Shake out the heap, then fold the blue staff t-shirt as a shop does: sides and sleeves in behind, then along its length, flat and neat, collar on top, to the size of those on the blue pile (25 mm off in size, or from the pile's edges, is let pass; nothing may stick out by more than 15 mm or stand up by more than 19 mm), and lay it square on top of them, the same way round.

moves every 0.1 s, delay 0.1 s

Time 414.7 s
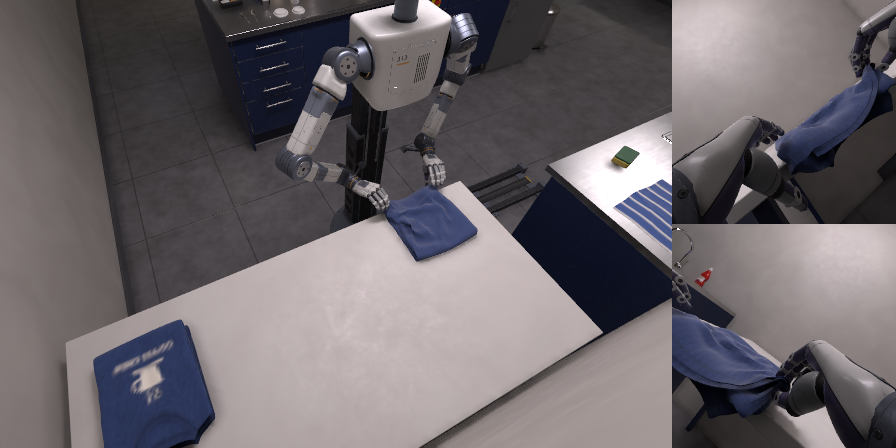C554 R550785478558565451549424458013t515532624i521559626m504560625r488560622l472562609e466718469 L603794514507564424494577564096t515508624i521398625m504398626r487397622l473402605e631722611

R499503501t500505500i500494500m500495500r500494500l500494500 L494504488
R499503501t500505500i500493500m500495500r500494500l500494500 L493503485i500499500m500499500r500499500
Rt500506500i500492499m500495500r500494500l500494500 L493503483
Rt499507499i500493498m500494499r500494500l500495500 L493502483m500499500l500498499
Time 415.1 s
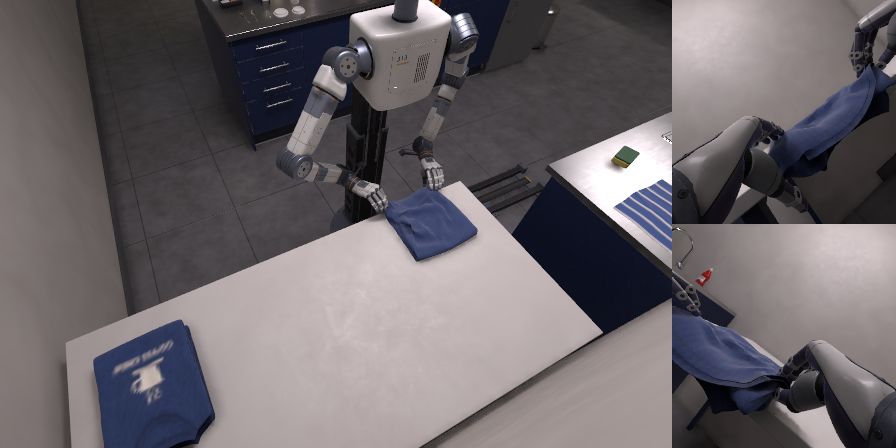C554 R549787478558565451549424458004t516535625i521554626m504554626r488553622l472554610e467718470 L601796509507564424494577564096t515509624i521397625m504397626r487397622l472399604e629725608

Rt499504499m500494499 L495501486
Rt500509497i499495498m500497498 L497501490t500498501r500504500l500501501
Rt501516495i499493497m500496497 L498500495t500499500i500502500m500501499r500501500l500501500
Rt501522493i499491496m500495497 L499497499t500498500i500503500m500503499r500502500l500501501
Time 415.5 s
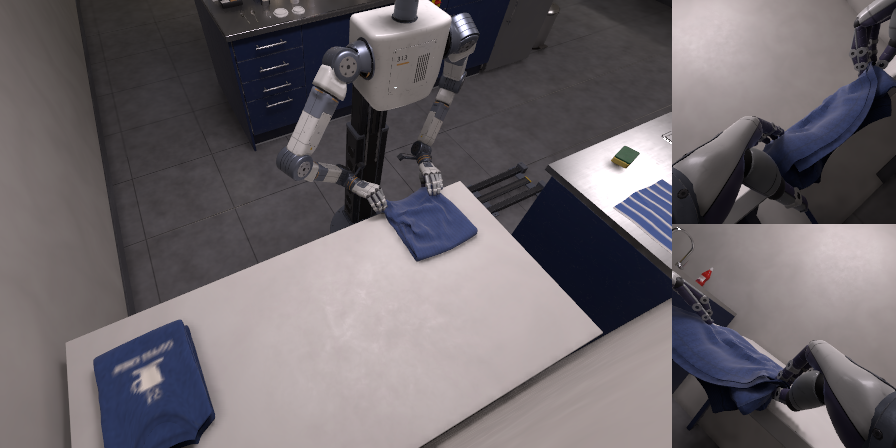C554 R549787478558565451549424458002t515533626i521550625m504551626r488547622l472549610e467718470 L599797504507564424494577564096t515509624i521397625m504397626r487397622l472399604e627727605

Rt502522493i499490496 L500494501t500494501i500502500m500501500r500503500l500502501
L500492501t501488503i500504502m500502501r500505500l500503502
L500489501t501484503i500507502m500504501
L500487502i500506502
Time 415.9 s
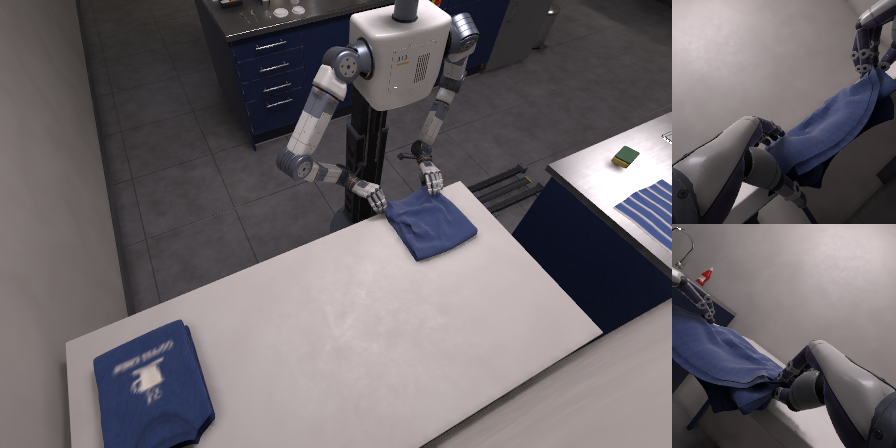C554 R549787478558565451549424458002t515534626i522549625m503552626r488547622l472549610e467718470 L599795503507564424494577564088t515502625i521400626m504399625r487402622l472401605e627727606

L500486501t500493500e499494510
L500489501t500514498i500495499m500499500r500502500l500502501e498495508
L500494501t500509499i500497499m500501500
Lt500509497i500496498r500499500l500499500
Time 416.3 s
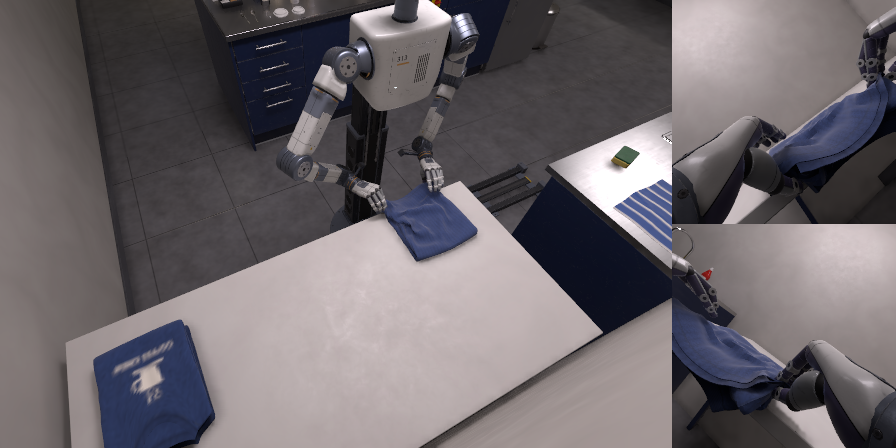C554 R549787478558565451549424458002t515534626i522549625m503552626r488547622l472549610e467718470 L599790504507564424494577564075t515494627i521404627m504402626r487404622l472403606e627724609

Lt500503498i500500498
Lt500504499i500498499m500500499r500502500l500501500
Lt499501500i500501500r500500499l500499499
hold
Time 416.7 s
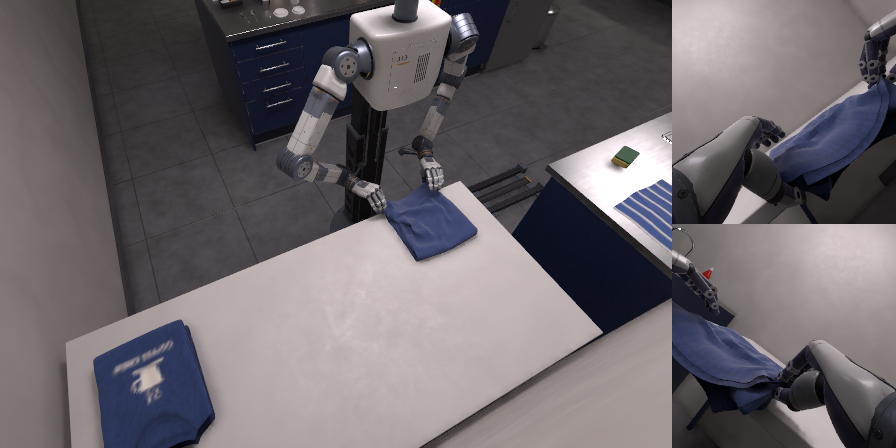C554 R549787478558565451549424458002t515534626i522549625m503552626r488547622l472549610e467718470 L599789504507564424494577564086t515503624i521402625m504403626r487404622l473405607e627724609

Lt500499500r500498500
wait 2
Lt500501500r500499500l499495498
L500497500
L499494501m500501500r500503500l499499500
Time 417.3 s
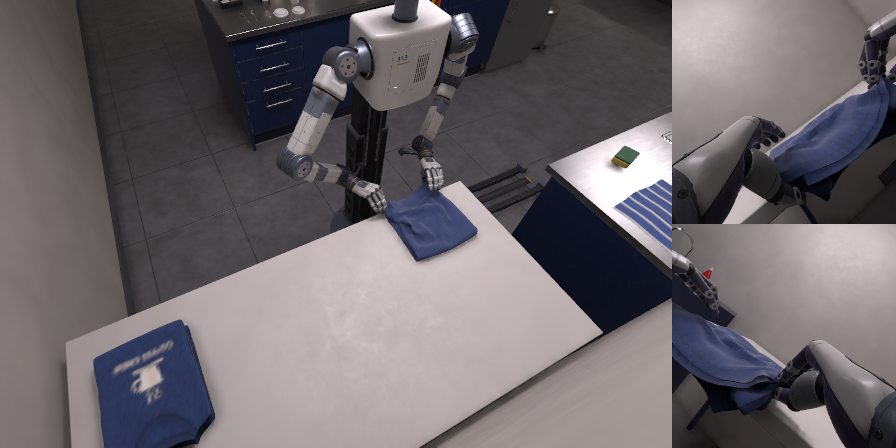C554 R549787478558565451549424458002t515534626i522549625m503552626r488547622l472549610e467718470 L599789504507564424494577564085t515503625i521403626m504403625r487403622l473405607e627724609

L500492502t500495500i500502500m500502500r500506500l500504502
L500492502t500496500i500504500m500504501r500504500l500503501
L500493501t500501500i500499500m500501501r500503500l500503501
L499493501t500496500i500502500m500503500r500504500l500503501
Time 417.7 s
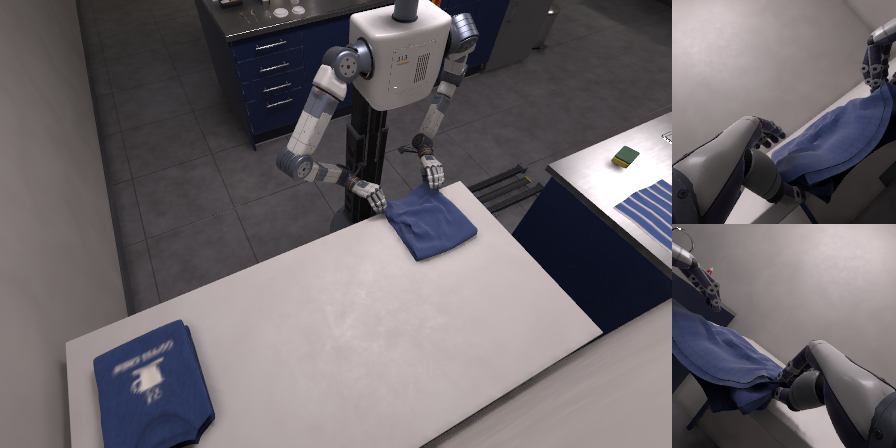C554 R549787478558565451549424458002t515534626i522549625m503552626r488547622l472549610e467718470 L599786505507564424494577564080t515500625i521405626m504405625r487407622l472406608e628723611

L500493501t500496500i500504500m500504500r500501500l499499500
L500493501t500497500i500502500m500500499r500501500
L500494501t500498500i500503500m500504500r500502500l500499500
L500495501t500499500i500501500m500501500r500504500l500502501
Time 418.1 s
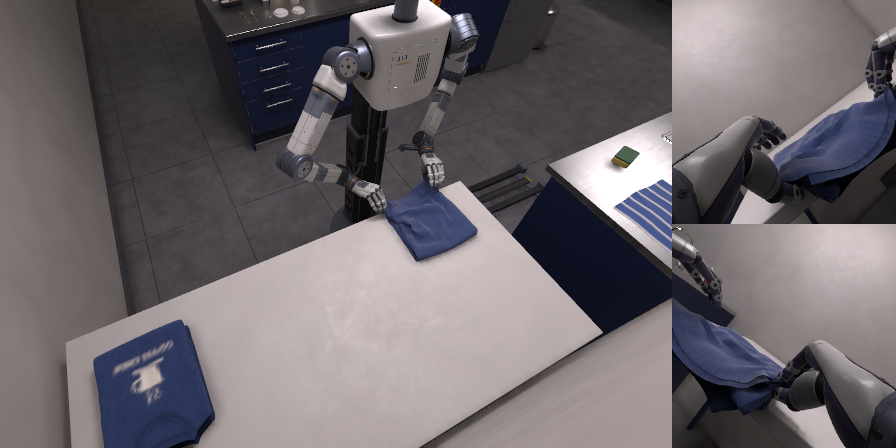C554 R549787478558565451549424458002t515534626i522549625m503552626r488547622l472549610e467718470 L599784505507564424494577564075t515498625i521408626m504408625r487409622l472409609e628721613

L501495501t500494500i500503500m500502500
L501495502t500497500i500504500m500505500r500505500l500505500
Ri498491496 L501495502t500497500l500503500
L500495502t500497500i500504500m500505500r500505500l500501499
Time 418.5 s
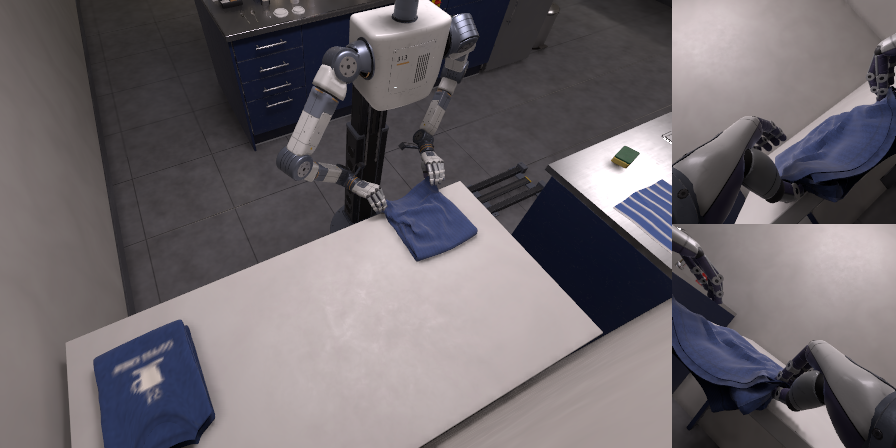C554 R549787478558565451549424458002t515534626i522549625m503552626r488547622l472549610e467718470 L599782506507564424494577564068t515494625i521411626m504411625r487414622l473413610e629720614

L500496501i500504500m500505500
L501497501t500497500i500504500m500505500l499497498
L501498501t500497500i500504500r500501500l499495498
Lt500496500i500504500l499492498
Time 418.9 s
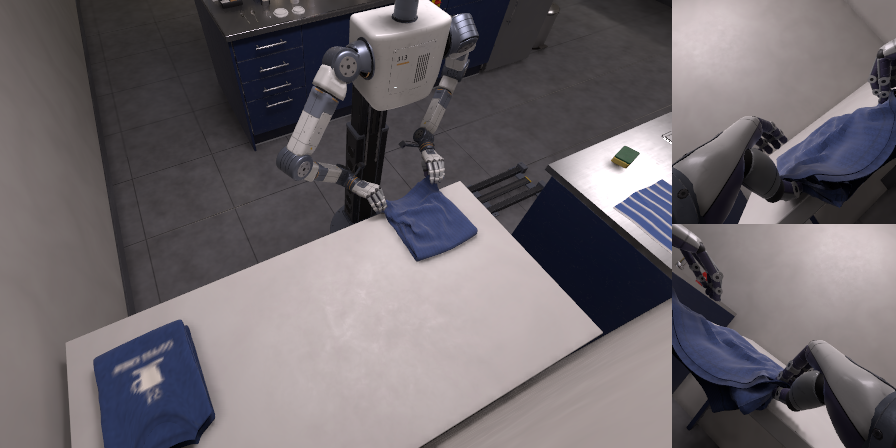C554 R549787478558565451549424458002t515534626i521549625m503552626r488547622l472549610e467718470 L599780506507564424494577564059t515491625i521416626m504418625r487418622l473417611e630719615

Lt500499500i500501500r500505500
Lt500494500i500503500m500503500r500506500
Lt500498500i500501500m500501500l500509500
Lt500493499i500505499m500502499r500503500l500514500
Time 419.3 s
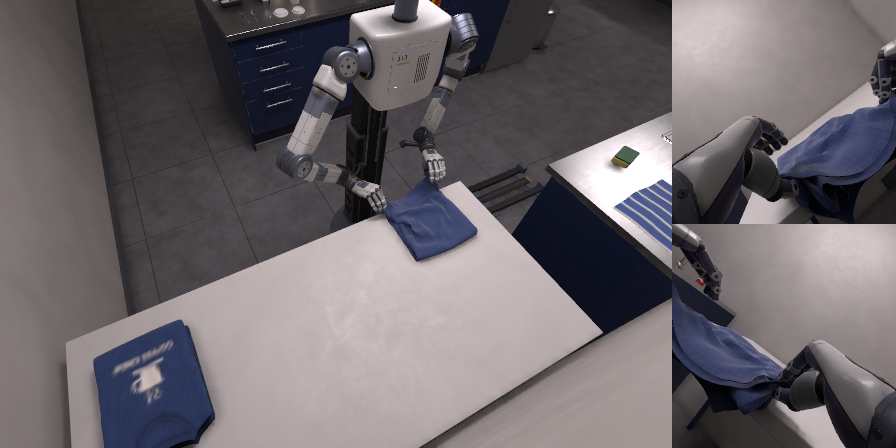C554 R549787478558565451549424458002t515534626i521549625m503552626r488547622l472549610e467718470 L599780506507564424494577564053t515487625i521419626m504420625r487423622l472410609e630719615

Lt500501500i500499500m500499500r500495500l499502499
Ll500497499
Ll500496500
Lm500499500
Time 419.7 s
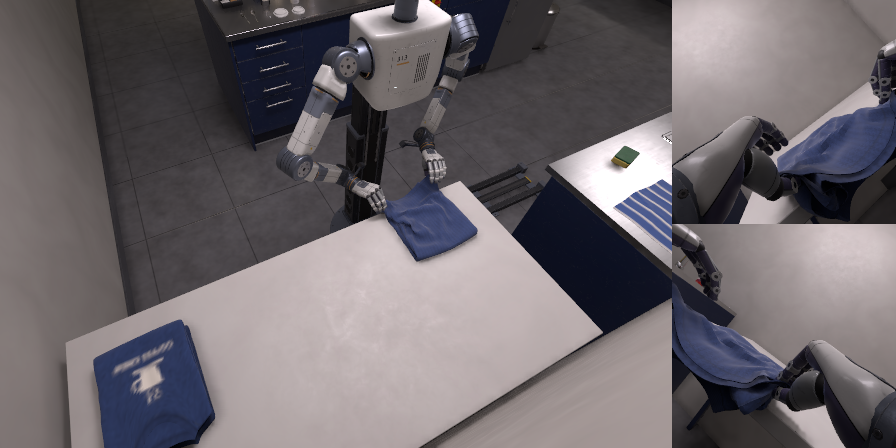C554 R549787478558565451549424458002t515534626i521549625m503552626r488547622l472549610e467718470 L599780506507564424494577564050t515485625i521420625m504421625r487421622l472417609e630719615

hold
hold
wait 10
L500501500t500498500i500503500m500503500r500502500l500503500
L500502501t500495499i500502500m500501500r500506500l500506500
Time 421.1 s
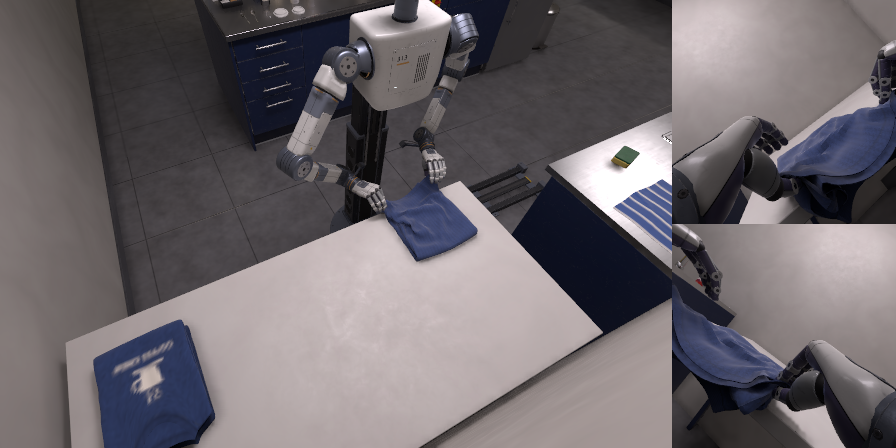C554 R549787478558565451549424458002t515534626i521549625m503552626r488547622l472549610e467718470 L599780506507564424494577564052t515486625i521420626m504420625r487419622l472417609e630719615

L500502502t500495500i500505500m500504500r500505500l500504500
L500502502t500496500i500502500m500501500r500505500l500505500
L500503502t500493499i500505499m500503499r500504500l500504500
L500503501t500496500i500506500m500505500r500505500l500505500
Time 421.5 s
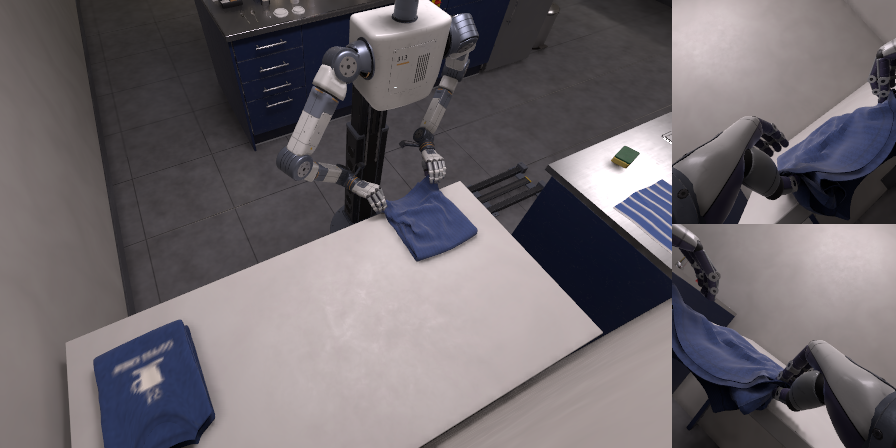C554 R549787478558565451549424458002t515534626i521549625m503552626r488547622l472549610e467718470 L599780507507564424494577564043t515482625i521424626m504423625r487425622l472423609e630719615

L500503501t500496500r500503500
L500503502t500497500i500504500m500504500r500504500l500504500
L500503502t500496500i500504500m500505500
L500503502i500505500r500505500l500505500
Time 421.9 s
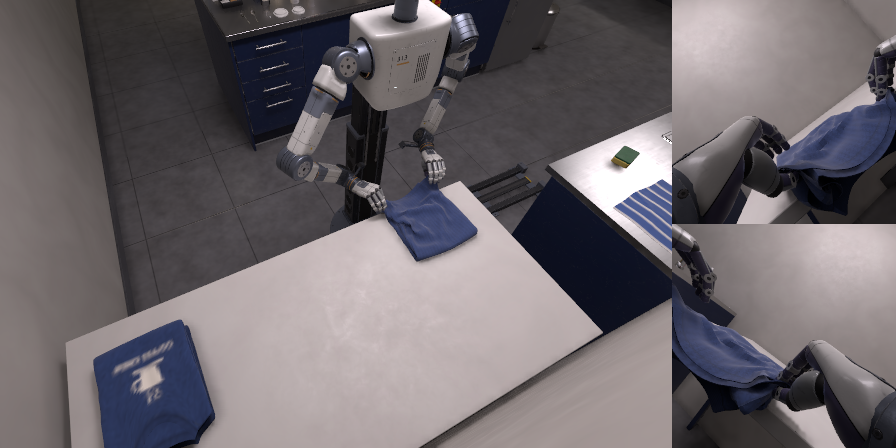C554 R549787478558565451549424458002t515534626i521549625m503552626r488547622l472549610e467718470 L599782507507564424494577564033t516476624i521430625m504428625r487430622l472428609e630719614

L500503501t499497500m500504500
L500503501t499496500i500505500m500505500r500505500l500505500
L500503501t500496500
L500503502t500496500i500505500m500504500r500504500l500505500
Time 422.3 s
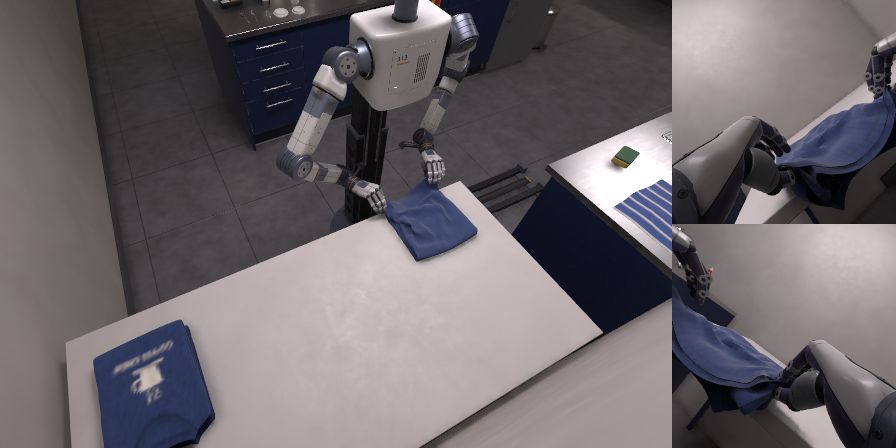C554 R549787478558565451549424458002t515534626i521549625m503552626r488547622l472549610e467718470 L599783508507564424494577564023t515472624i521435626m504434625r487435622l472433609e630720614

L500503501t500496500m500505500r500503500
L500503501500500499500t500496500i500505500r500505500l500505500
L500503501t500496500m500505500
L500503501t500496500i500506500m500505500r500506500l501506500
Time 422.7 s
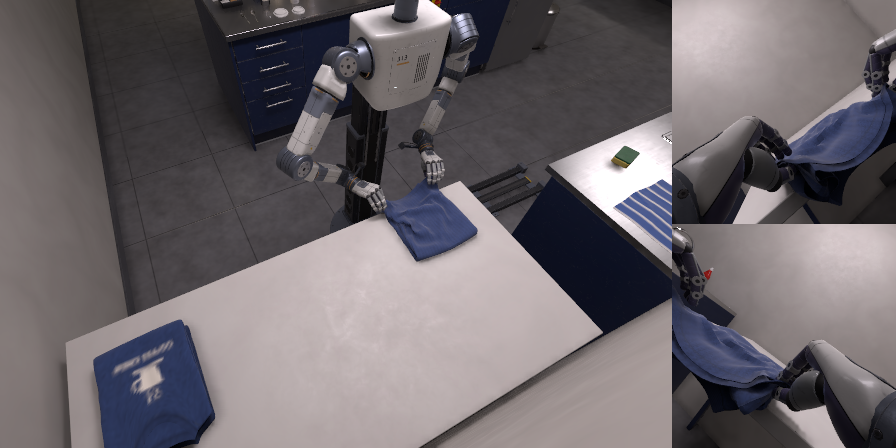C554 R549787478558565451549424458002t515534626i521549625m503552626r488547622l472549610e467718470 L599784509507564424494577564012t515467624i521441626m504440625r487440622l472439609e630720614

L501503501t500496500i500506500m500505500r500506500l501505500
L501503501t500496500i500506500m500505500r500506500l500505500
Lt500495500i500507499m500505500r500506500l500505500
Lt500495500i500506498m500505500r500506500l500505500
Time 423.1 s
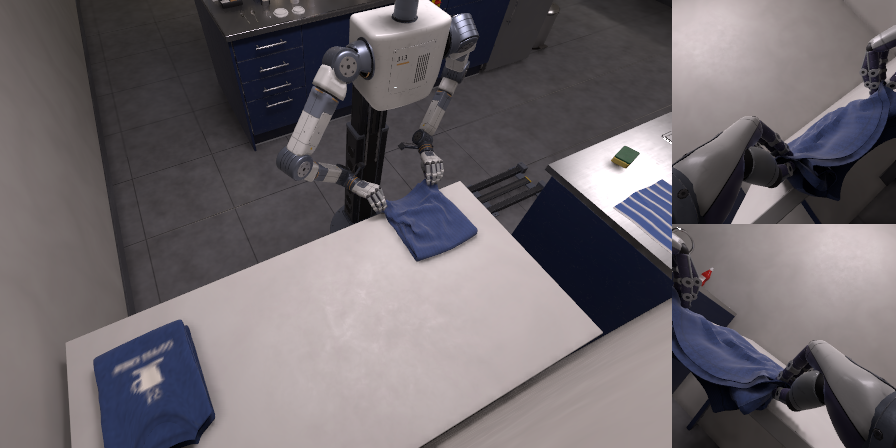C554 R549787478558565451549424458002t515534626i521549625m503552626r488547622l472549610e467718470 L599785509508564424494577564002t515463624i521447626m504446625r487448622l473445609e630720613

Lt500493500m500505500l500505500
Lt500496499i500504499l500503500
Lt501490497i500507498m500502499
Lt501484494i499510496m500503497
